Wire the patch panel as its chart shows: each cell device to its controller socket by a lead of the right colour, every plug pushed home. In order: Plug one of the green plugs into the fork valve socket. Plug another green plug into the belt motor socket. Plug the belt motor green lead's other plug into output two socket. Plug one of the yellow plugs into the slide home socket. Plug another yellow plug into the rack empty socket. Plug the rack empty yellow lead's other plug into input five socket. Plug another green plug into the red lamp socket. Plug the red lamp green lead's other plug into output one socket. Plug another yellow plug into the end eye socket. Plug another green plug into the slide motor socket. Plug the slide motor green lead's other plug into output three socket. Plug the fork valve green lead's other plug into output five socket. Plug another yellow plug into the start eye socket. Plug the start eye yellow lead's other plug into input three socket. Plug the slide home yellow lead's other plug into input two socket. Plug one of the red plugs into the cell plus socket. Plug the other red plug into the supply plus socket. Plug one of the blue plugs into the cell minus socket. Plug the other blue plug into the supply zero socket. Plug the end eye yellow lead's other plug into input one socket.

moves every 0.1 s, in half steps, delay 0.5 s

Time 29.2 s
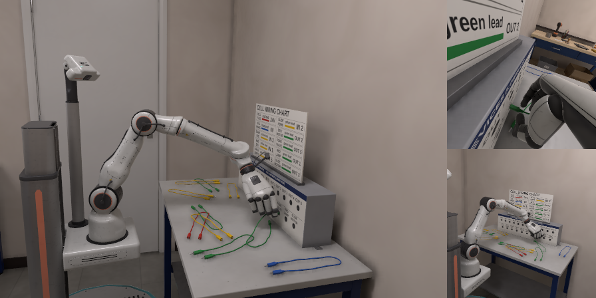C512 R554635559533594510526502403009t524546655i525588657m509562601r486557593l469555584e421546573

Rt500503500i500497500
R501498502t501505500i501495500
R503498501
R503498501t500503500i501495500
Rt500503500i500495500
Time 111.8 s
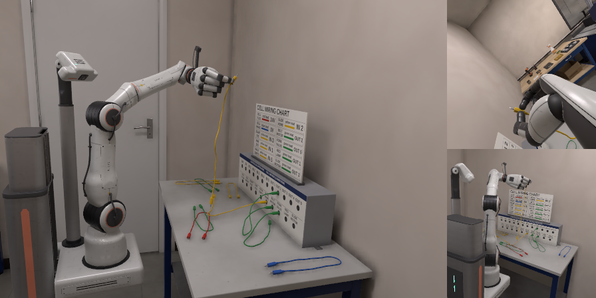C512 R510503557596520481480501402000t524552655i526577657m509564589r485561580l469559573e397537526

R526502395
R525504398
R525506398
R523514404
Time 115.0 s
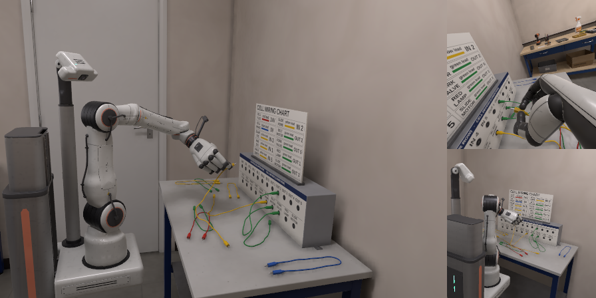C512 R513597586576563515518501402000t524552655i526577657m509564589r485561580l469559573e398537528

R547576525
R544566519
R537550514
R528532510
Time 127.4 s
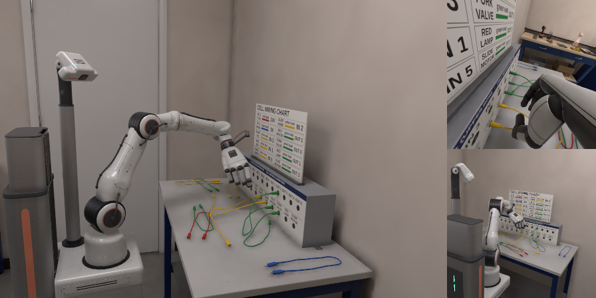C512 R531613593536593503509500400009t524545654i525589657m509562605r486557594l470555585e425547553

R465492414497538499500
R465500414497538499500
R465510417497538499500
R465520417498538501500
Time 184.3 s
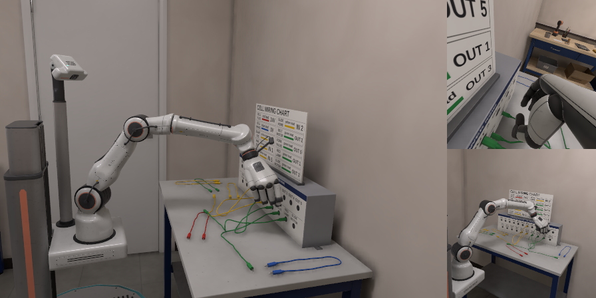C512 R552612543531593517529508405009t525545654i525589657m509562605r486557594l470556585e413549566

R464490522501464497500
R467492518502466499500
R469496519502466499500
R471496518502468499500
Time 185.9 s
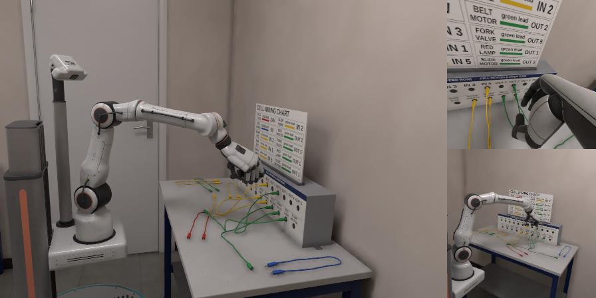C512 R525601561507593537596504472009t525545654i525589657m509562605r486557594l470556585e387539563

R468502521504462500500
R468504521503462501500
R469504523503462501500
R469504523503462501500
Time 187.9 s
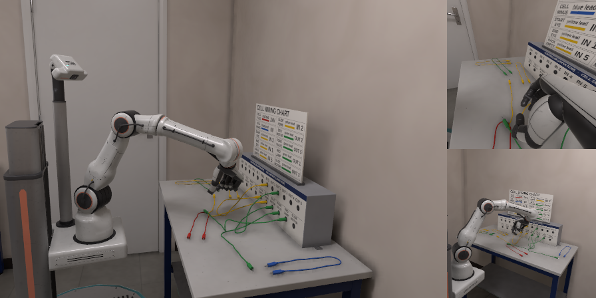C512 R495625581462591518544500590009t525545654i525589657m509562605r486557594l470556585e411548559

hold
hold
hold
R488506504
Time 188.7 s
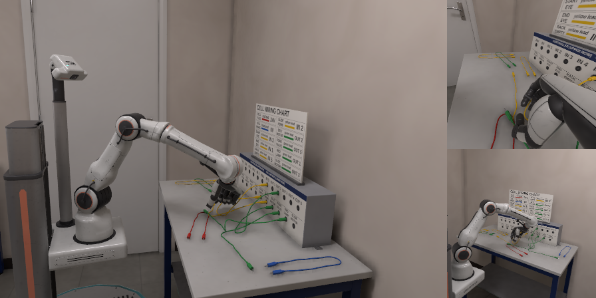C512 R494636582461590518544500590009t525545654i525589657m509562605r486557594l470556585e412549558

R482532505
R492524502
R496516502
R498508501
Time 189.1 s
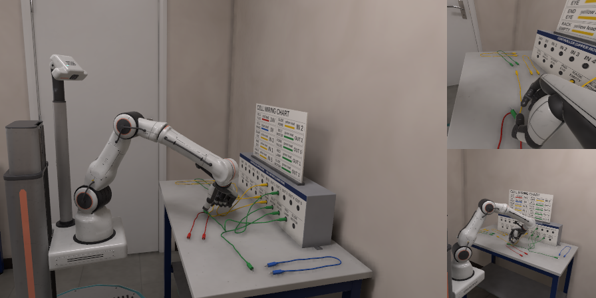C512 R488642584462591519544500590009t525545654i525589657m509562605r486557594l470556585e408547559

hold
Rt499499501
hold
Rt499502501i499498501
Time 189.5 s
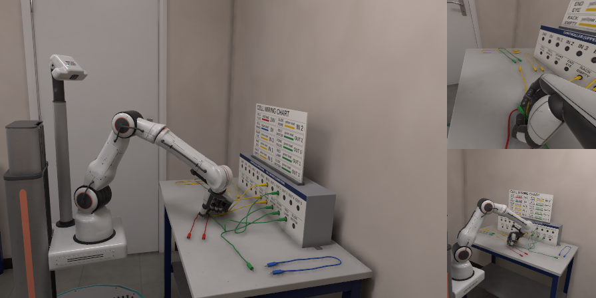C512 R486648585462591519545500589009t525545654i525589657m509562605r486557594l470556585e408547559

Rt499504501i500496501
Ri500495500
Rt500498500i501495500
Ri501495500
Ri501495500
Ri500495500
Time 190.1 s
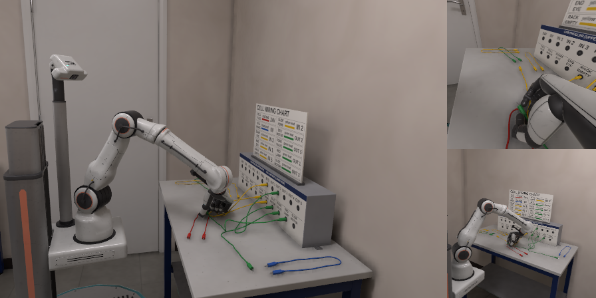C512 R486648585463591519545500589007t525547655i525587657m509562605r486557594l470556585e408547559

Rt500504499i500497498
Rt501513496i502490495m500500496r500500497l500500497
Rt501521492i503483490r500500496
Rt502521491i504482489m500500495r500500496l501501496
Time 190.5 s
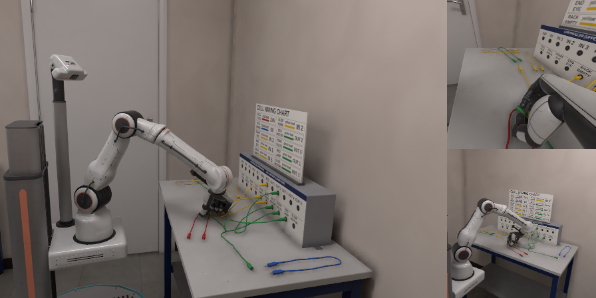C512 R486648585463591519545500589005t525546654i526581657m509562605r486557594l470556585e408547559

Ri502481489m500500495r500500496l501501496
Rr500500496
Rt503519492m500500496r500501496l500501497
Ri504480488m500500496r500501496l500501497
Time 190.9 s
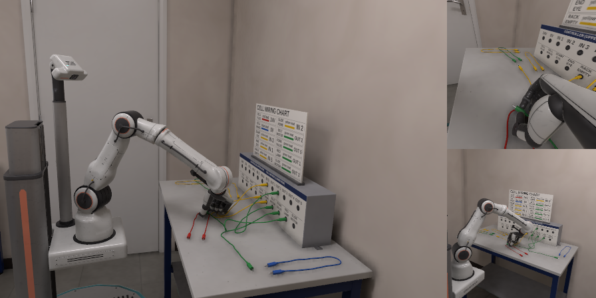C512 R486648585463591519545500589000t525551653i528578656m509562602r486557591l470556582e408547559

R497498499t503519491m500500496r499501496l500501497
R497490499499500498500t503520491m500500496r499501496l500501497
R498478501498500496500m500501496r499501497l500501497
R503460501494502494500t503516493i503483490m500501496r500501497l500501497
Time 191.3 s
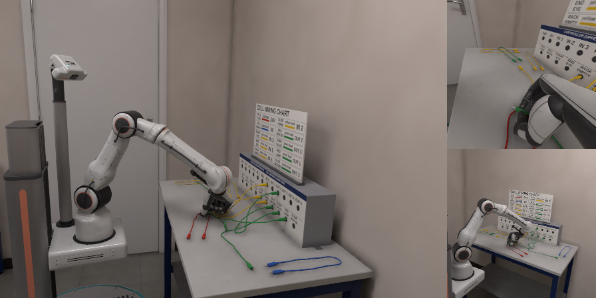C512 R486648585463591519545500589000t524552653i526578656m509562597r486557586l470557578e408547559

R506448499490506494500t503512495i502486492m500501497r500501497l500501497
R509446500484514500500t503508497i501489494m500502497r500502498
R510450502478520505500t503511496i501487493m500501499
R510454502478524505500t503514494i503485491r499502500l500500501
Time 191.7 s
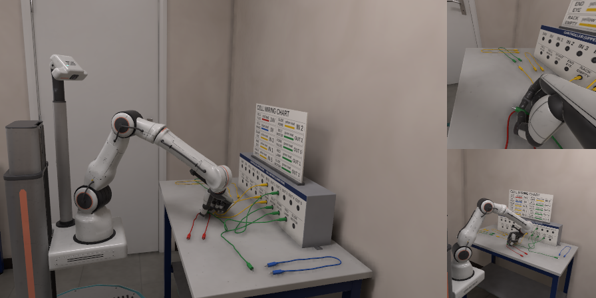C512 R486646585464591519545500589000t523552653i526578657m509563591r486559581l469559574e407546560

R512456501478526505500t503516493i503483490m500499501
R512460501480528504500t504518492i504481489
R511462499480530504500t505520490i505479487m500500501
R510462497480532501500t505521490i505478486
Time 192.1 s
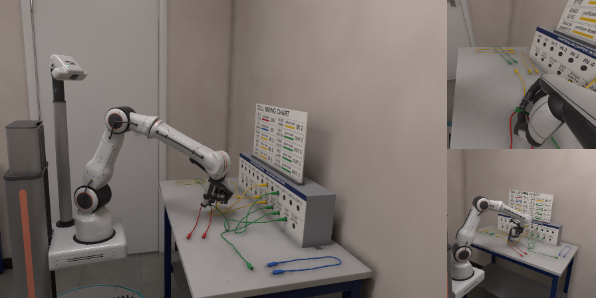C512 R488635584465593511554510584000t523552654i527578658m509565587r486560579l469560571e399543562

R511464499484532500500
R511466499486534499500
R512468496486534499500
R510468497486534496500
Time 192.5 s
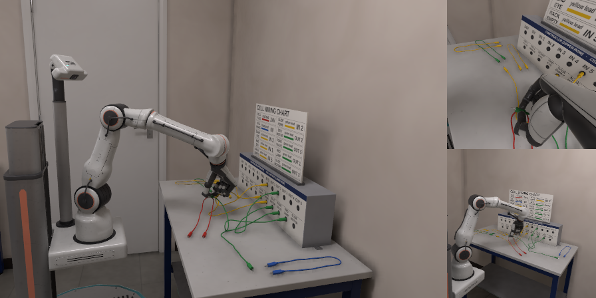C512 R490628584463593505568523570000t522552654i526578658m509564588r485561579l468560572e395541564

R512470496488536495500
R510470497492536493500
R512472496494534492500
R513472495493534490500
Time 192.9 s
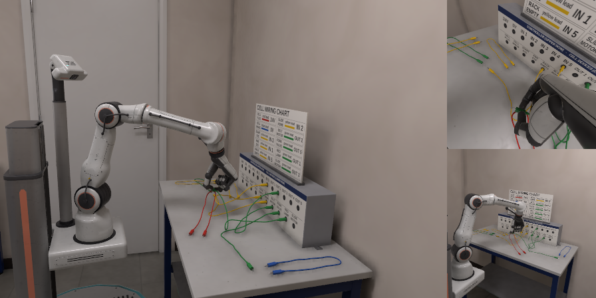C512 R493619583464593503584531544000t522553654i526578658m509564589r485561579l468560572e388539567

R513474495494534489500
R513476495496536488500
R515478494497536490500
R515480494499534489500
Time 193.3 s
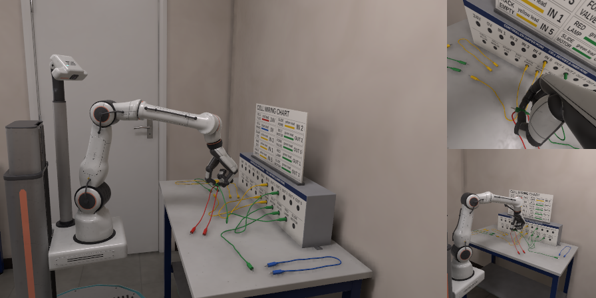C512 R496613582469595507594530517000t522553654i526578658m509564589r485561579l468560572e383538568

R517482493500534487500
R520484494500532487500
R521484493501532486500
R521488493503532485500
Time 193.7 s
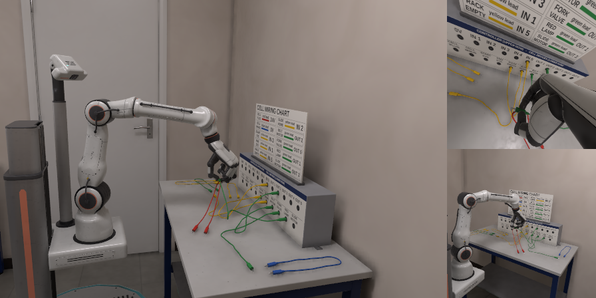C512 R500608582479597512597523489000t522553654i526578658m509564589r485561579l468560572e378537568

R521492493503532485500
R521494493503532485500
R523496492506530486500
R523498492506528486500
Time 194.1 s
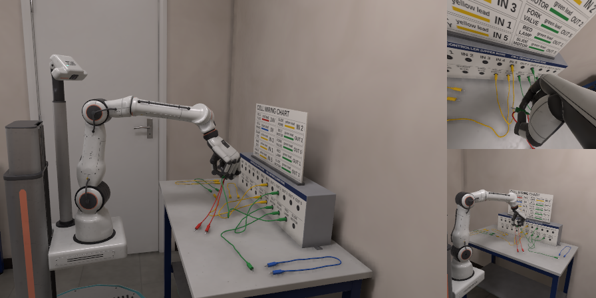C512 R506605580492598517592514464000t522553654i526578658m509564589r485561579l468560572e375537568

R524502494505528484500
R524502494507528483500
R526502493509526484500
R525502491509526484500
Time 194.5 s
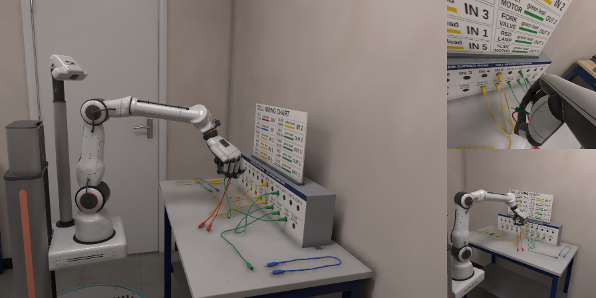C512 R512603579508598521582506443000t522553654i526578658m509564589r485561579l468560572e374537568

R523504492509526484500
R526504493510524481500
R528506494510522481500
R528508492511522483500
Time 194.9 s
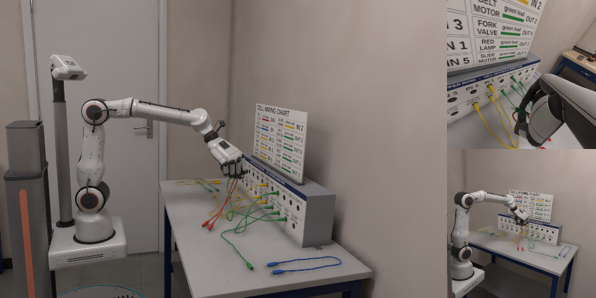C512 R518604578524594523569501427000t522553654i526578658m509564589r485561579l468560572e375537569

R529510491513522482500
R529512491513522482500
R530516493514520484500
R532520496514518484500
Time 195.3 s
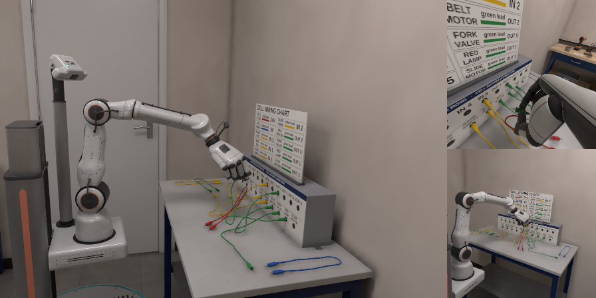C512 R525604576540588525554499416000t522553654i526578657m509564589r485561579l468560572e377537569

R533524498515518485500t505519491i504480488
R534528500514516488500t505521489i505479486
R533528503510512490500
R527524504
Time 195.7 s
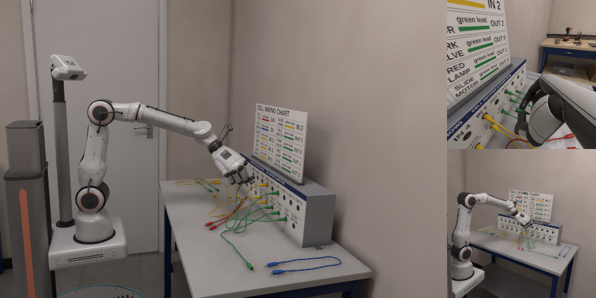C512 R532607575553581526542502409000t522553654i526578657m509564589r485561579l468560572e380538570

R518516504502502499500
R510508502t505519490i504480488
R504502500t504515493i503484491m500500499r500501499l501500499
Rt504511496i502488494m500501498r500501498
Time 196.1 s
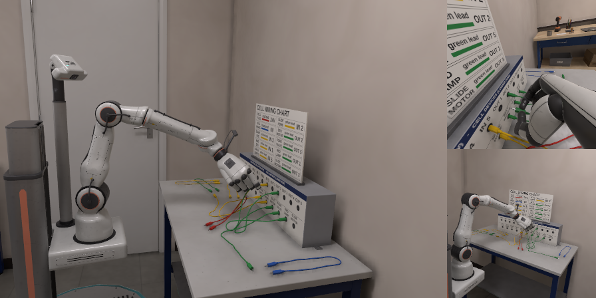C512 R542613575565571527530509405000t522553654i526577657m509564589r485561579l468560572e389539571

R500500500t504510496i500490494m500500499r500501499
hold
Ri501490494m500500501l501500501
hold
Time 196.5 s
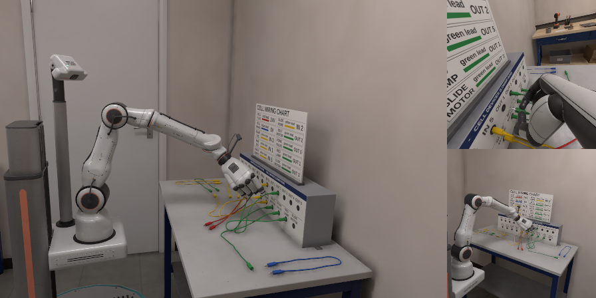C512 R545616576565571527529510405000t522552654i529577657m509564589r485561579l468560572e392540572

hold
hold
Rt503511495r500499500
R499496498497500506500
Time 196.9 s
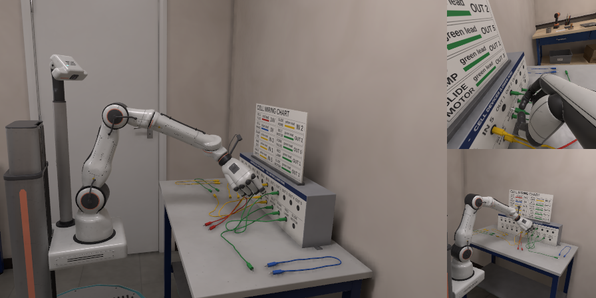C512 R545616576565571527529509405000t523552655i527577657m509564588r486562578l469560571e393541572

R502496499495502516500
R505494502494504523500t503512494i502489494
R505496502492504527500
R504496503493502524500t504514493i503487493
R504496503493502524500t504516492i503485491
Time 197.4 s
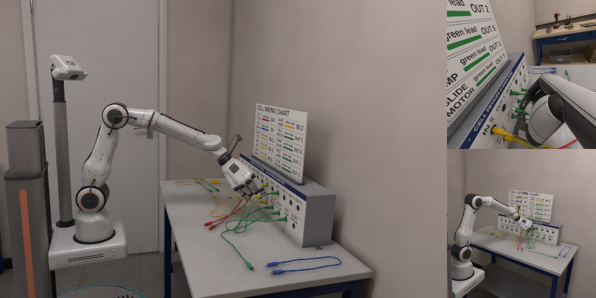C512 R545616576565571527529509405000t523552655i526577657m509565588r486561579l469560572e393541572

R505496502494504523500t504518491i503483490
R505496502493504522500t504520490i503481489m500499501
R505496502494502519500t505522488i504480487
R504496503496502518500
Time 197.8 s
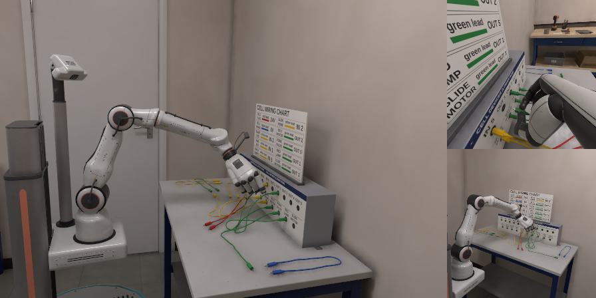C512 R545616576552583521525509404000t523552655i526577657m509565588r486561579l469560572e401543574

R504498500495502516500
R504498500495502516500
R505498502497502511500
R508498502
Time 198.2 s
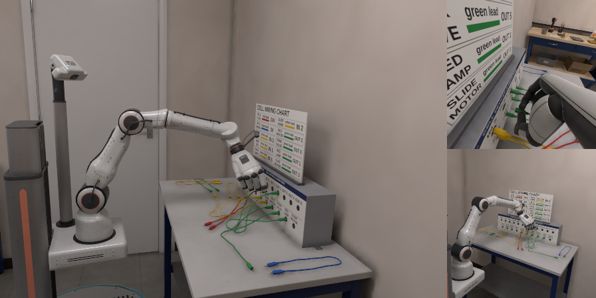C512 R546616576537591516521508403000t522552654i528577657m509564589r486561579l469560572e410548577

R508498502t505520490i503482489
R507498501t505516492i502486492m500501498r500501499
R507496501t504512494i501490494r500501498l500500499
R505498502t504511495i502491495r500501499
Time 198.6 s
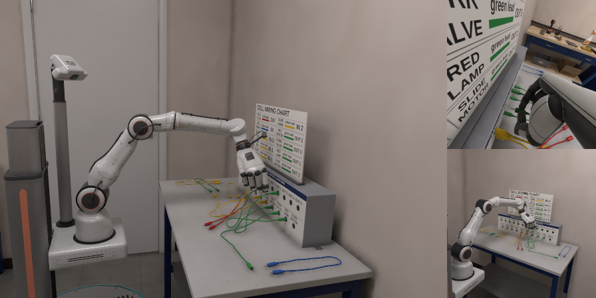C512 R546616576526596512518508402000t522552654i527577657m509564589r486561579l469560572e418554579

R504500503m500500501
R505498502i502490495l501500501
R505496502
R505498502
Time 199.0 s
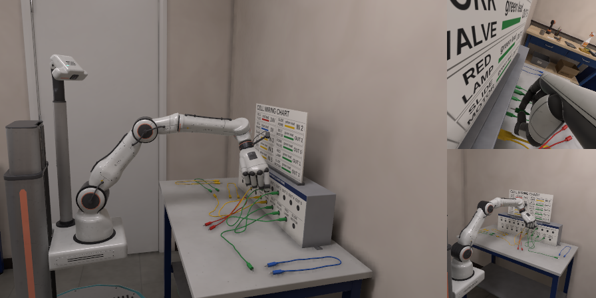C512 R548615576525596512518507402000t522552654i527577657m509564588r486561579l469560572e421555579

hold
R502498499i502489494r500499501
Rt503514493i502487492l501499501
Rt504516492i503485491
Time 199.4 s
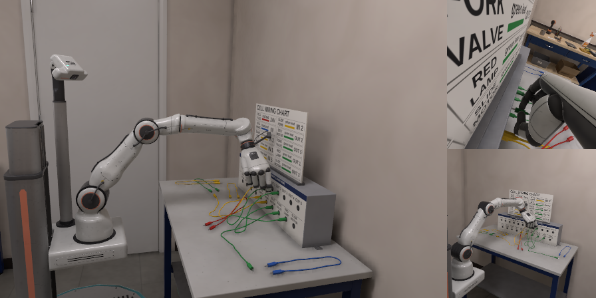C512 R550615577525596512518507402000t523552654i527577658m509565588r486562578l468560571e422557580

Rt504518491i503483490
R503498501t504521489i504481488
R506498503501504497500t504522488i502480487
R510498506501506497500
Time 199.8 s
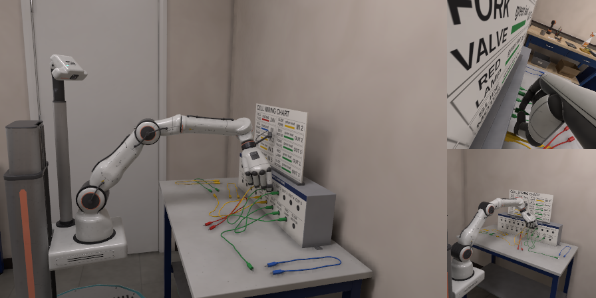C512 R551615577525596512518507402000t523552654i526577658m509565588r486561579l469560572e423557580

R509498504501506497500
R508498502501504497500t506521488
R511498503
R512498505499500498500
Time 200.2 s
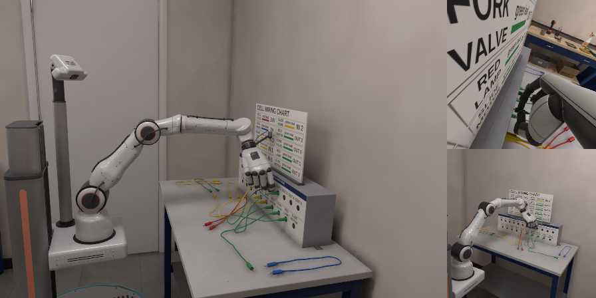C512 R551616577525596512518507402000t523553655i530577657m509565588r486561580l469559572e423557580

R512498505
R507498505
hold
hold
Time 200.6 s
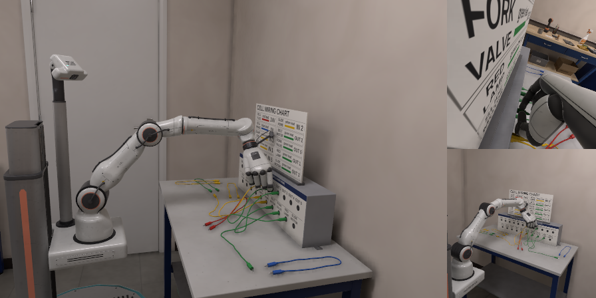C512 R552616578527595511514508401000t521553654i526577657m509565588r486561580l469559572e425559581

R504498503t503511495i502489494
R501498502t501500500i500499500
R498498501t500499500i500501500
R497500499t500498500i500501500
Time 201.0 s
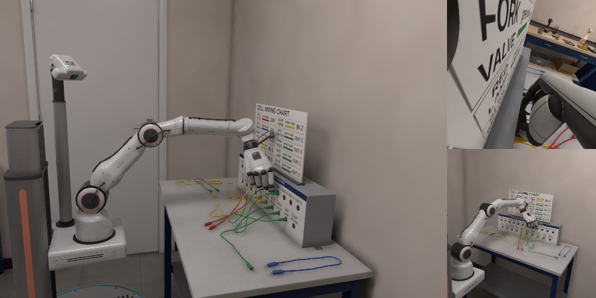C512 R554616578528595511514508401000t521553654i526577657m509565588r486561580l469559572e425560581

R490500498500496500500t500498499i500501499
R484500495501494497500t501497500i500502500
R475498491503490496500t502494500i499507499m500498506r500499502l501498504
R472496490502488495500t503497501i499507499m500499508r500497509l500498505
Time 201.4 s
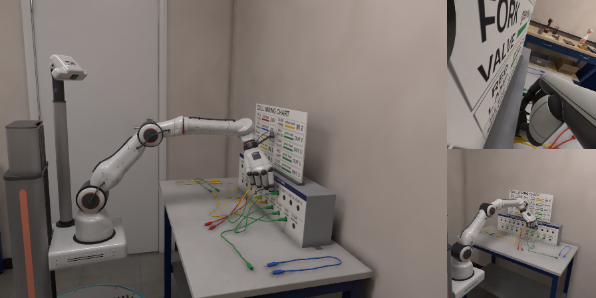C512 R554615578529595511514507401000t520552654i526579658m509565588r486561580l469559572e425559581

R476496493502490495500i499504499m500499508r500499507l501497505
R482498496501492497500m500500509r500499504l501499506
R488498495t501501500i500499500m500502505r500500503l501499505
R491498496500498500500m500500503l500500505
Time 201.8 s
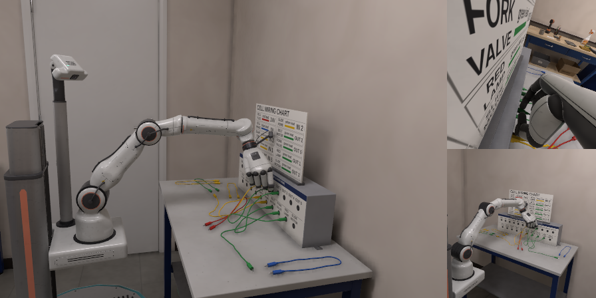C512 R552616578529595513518508402002t521549654i526581657m509564589r486561580l469559572e420555579

Rm500500503r500500503
Ri500499500m500500502r500500503l500500502
Rm500500502l501500501
Rm500499502r500499502
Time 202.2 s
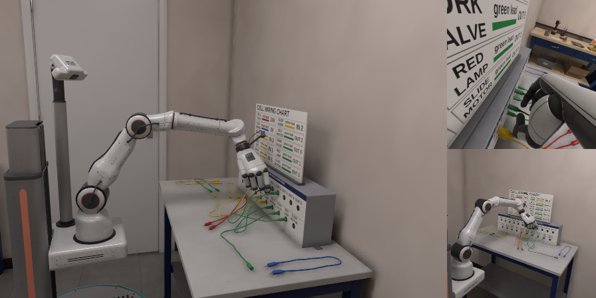C512 R547615577531594516525508404007t524547655i525587656m509563601r486559588l470556580e413550577

R497496499t500497500i500502500
R495488498r500499501
R489478501
R481464510
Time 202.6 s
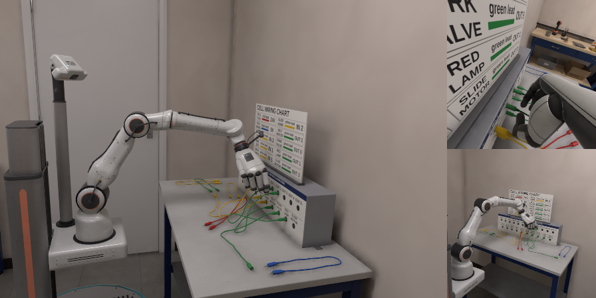C512 R547615576531594516526508404006t524548655i525587657m509563603r486558592l469556584e412549577

R471456527500498500500
R463458549499496498500
R456466571499492498500
R454474584499490498500
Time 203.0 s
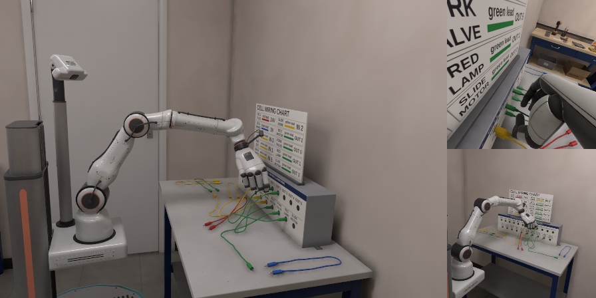C512 R546613576531594516526508404009t524545655i525588657m509562605r486557593l470556584e411549577

R455480590500490500500
R456488592500488500500
R458490591500488500500
R457494589500488500500
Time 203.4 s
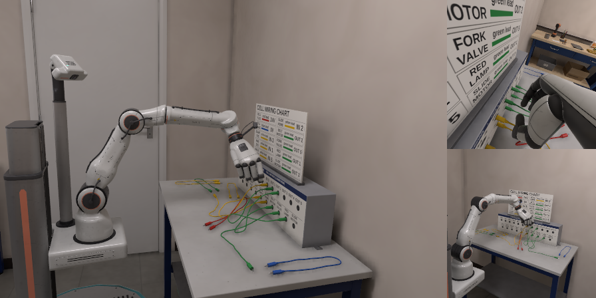C512 R538605587532593517529507405009t524545655i525588657m509562605r486557593l470556584e404545578

R456494592501486497500
R456496592501484497500
R457498589502484499500
R459498588502486499500
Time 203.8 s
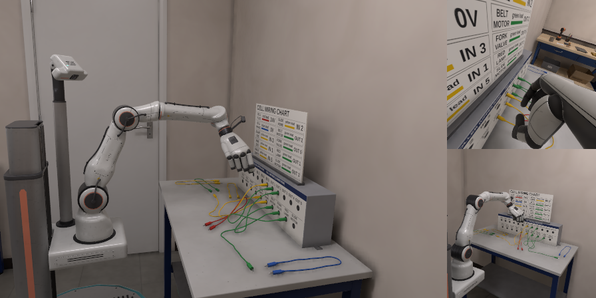C512 R529602607531593518537506407010t524545655i525588657m509562605r486557593l470556584e398543582

R457498589501486497500
R457500589501484497500
R457502589502484499500
R457506589502484499500
